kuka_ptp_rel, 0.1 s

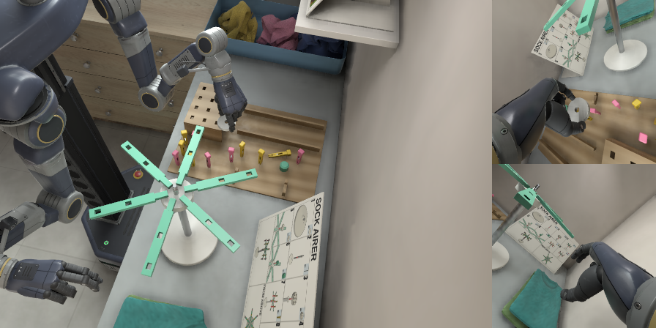R joints 105 18 -10 109 85 -108 -65, 255 -476 1047, 59 -2 -81, 79 21 57, 70, tips 15 4 125, 24 89 126, 6 89 125, -10 40 66, -21 39 60. L joints -31 24 28 116 15 -110 -37, 423 83 993, 0 0 -100, -67 74 0, 34, tips 15 -13 124, 15 -77 126, 6 -45 62, -10 -42 56, -22 -42 51. Torso joints 627. Base. Camera 623 -575 1893, -10 50 -86, 97 25 3

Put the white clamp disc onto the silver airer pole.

R: PTP_REL {A1 0.00, A2 -0.05, A3 -0.01, A4 -0.05, A5 -0.05, A6 0.01, A7 -0.10}
R: GRIP(70.7)
L: PTP_REL {A1 -0.91, A2 2.12, A3 1.28, A4 -0.77, A5 -0.94, A6 -1.23, A7 -1.22}
L: GRIP(18.7)
